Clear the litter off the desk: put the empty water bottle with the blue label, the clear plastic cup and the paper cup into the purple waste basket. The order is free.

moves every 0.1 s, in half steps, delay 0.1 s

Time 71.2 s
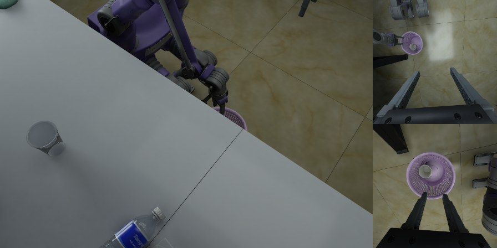C561 R533775423511599509447498585040e478635447 L601673458500600500563500578080e522626520

R473396499500522506500
R473396499499522504500
R475396498499522504500
R474396496499522504500
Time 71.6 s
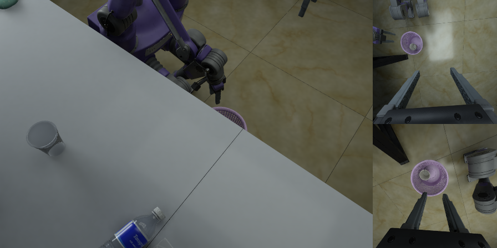C561 R527752423508599507462497592040e461621458 L601673458500600500562500578080e522626520

R472396495499522504500
R469398493499522504500
R469398491500524506500
R466398490498524507500
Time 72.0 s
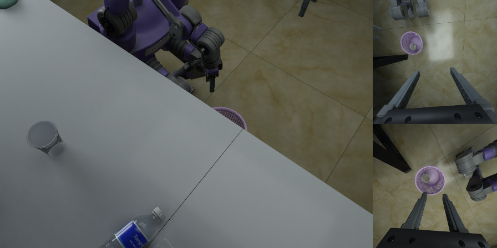C561 R520729422505600505478496598040e444615470 L601673458500600500562500578080e522626520

R464400489497522505500
R459402484497522505500
R455402478497522505500
R452406475497522505500
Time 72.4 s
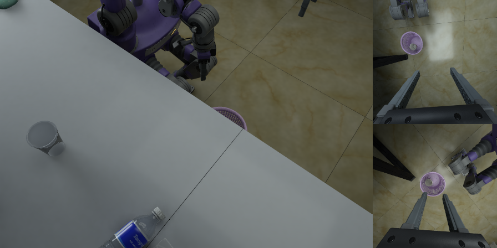C561 R511707419502600502495498600040e432614479 L601673458500600500563500578080e522626520

R449410470497522505500
R445414462497522505500
R440418458497522503500
R435424455497522503500
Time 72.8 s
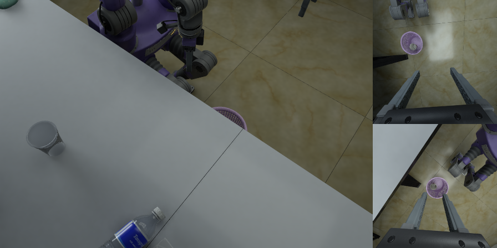C561 R498688411499600500512500599040e429614487 L601673458500600500563500578080e522626520

R431432449497524505500
R428440444495524505500
R425446441495522505500
R423452439495522505500
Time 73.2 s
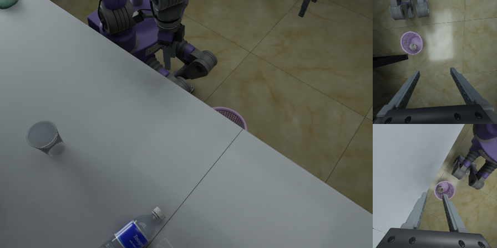C561 R483675400497600498530503595040e435615491 L601673458500600500563500578080e522626520

R422458435495522505500
R419466432495522503500
R418472430495522503500
R418476430495522505500
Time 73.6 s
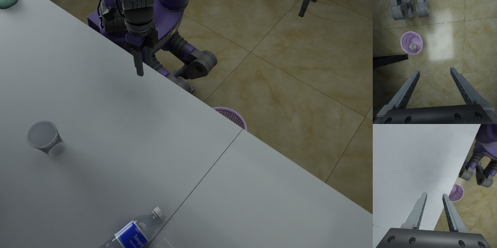C561 R465667386494600495545507589040e444615487 L601673458500600500562500578080e522626520

R418480428495522505500
R417484426495522503500
R417488424493522504500
R417492424493522504500
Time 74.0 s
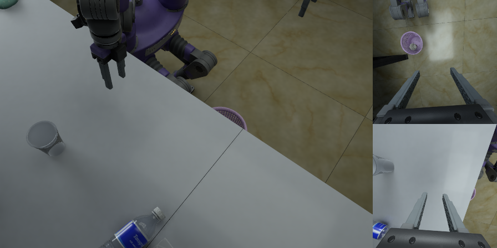C561 R447663370491599493559511580040e449615476 L601673458500600500563500578080e522626520

R419496426495522503500
R419498426495522503500
R421500427493522504500
R427500434493520504500
